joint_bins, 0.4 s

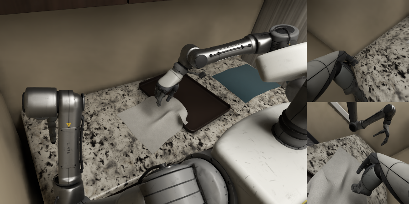R joints 81 60 -85 118 105 -40 -36, 556 -90 95, 8 2 -100, -15 99 1, 21, tips 14 25 134, 17 77 136, 7 47 80, -11 43 71. L joints 24 26 9 129 27 -115 15, 561 374 141, 0 0 -100, -100 0 0, 104, tips 9 10 133, 25 -112 135, 7 -113 135, -11 -113 131. Torso joints 790. Camera -47 414 766, 61 -45 -66, -51 -85 11

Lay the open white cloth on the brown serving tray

133 106 123 130 100 135 166 83 127 121 128 128 135 128 128 128 128 128 128 128 128 128 128 128 128 128 128 255 128 128 128 128 128 128 128 128 128 128 128 128 128
